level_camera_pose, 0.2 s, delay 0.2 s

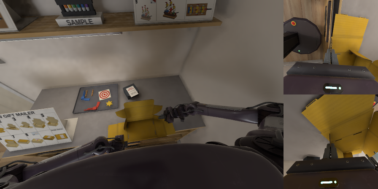R 148 733 294, -59 80 11, -26 -5 -97, 2. L -134 732 104, -4 97 23, -14 -23 96, 2. Base. Head -9 54. Camera 1588, 0 81 58, 100 0 0
R537683323441580511474495403002 L467683276496597523486477596002 B500500500 E500500

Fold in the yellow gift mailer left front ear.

R536683320448581527449496414000 L467683276497597523486477596000
